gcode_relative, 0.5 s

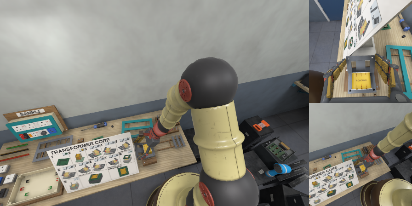R 375 199 884, -1 58 -82, 100 3 0, 96. Base. Camera 52 175 1672, 64 -15 -75, -22 -97 0

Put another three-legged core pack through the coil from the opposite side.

G91 G1 X0.6 Y-0.8 Z-3.1 A-5.6 B-0.4 C0.0 S90.9
